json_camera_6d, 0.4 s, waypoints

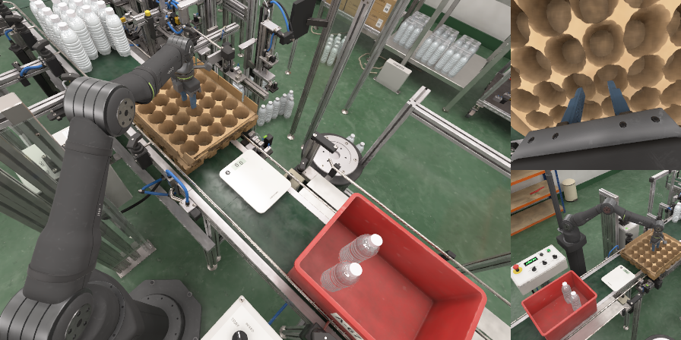R -256 -265 1021, -9 51 85, 72 63 -30, 44. Camera 846, 9 -51 -85
{"arm": {"position": [-0.256, -0.265, 1.021], "rotation": [0.688, -0.587, 0.427, 0.720, 0.627, -0.298], "gripper": 0.044}}

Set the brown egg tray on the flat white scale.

{"arm": {"position": [-0.260, -0.241, 1.066], "rotation": [0.688, -0.587, 0.427, 0.720, 0.627, -0.298], "gripper": 0.044}}
